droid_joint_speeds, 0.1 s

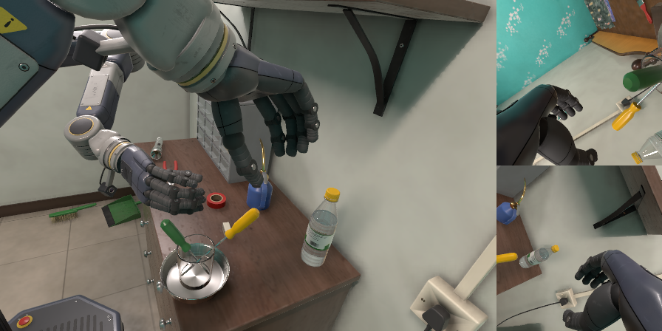R joints 82 83 -46 92 87 -81 -32, 486 -445 393, 37 -21 -91, 83 52 21, 50, tips 15 14 124, 21 79 126, 4 79 125, -13 80 121, -27 82 109. L joints -18 93 -115 90 -6 -53 29, 445 -283 249, 95 -26 -14, 27 96 4, 62, tips 15 -8 124, 21 -85 125, 3 -86 125, -13 -86 122, -28 -88 109. Torso joints 604. Camera 326 -677 538, 43 76 -49, 89 -43 11

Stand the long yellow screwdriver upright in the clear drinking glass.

[0.00, 0.00, 0.00, 0.00, 0.00, 0.00, 0.00, 0.48, 0.000, 0.000, 0.000, 0.000, 0.000, 0.000, 0.000, 0.000, 0.000, 0.000, 0.000, 0.000, 0.000, 0.000, 0.000, 0.21, 0.40, 0.26, 0.49, 0.45, -0.14, -0.26, 0.35, 0.000, 0.000, 0.000, 0.000, 0.000, 0.000, 0.000, 0.000, 0.000, 0.000, 0.000, 0.000, 0.000, 0.000, 0.000, 0.000]
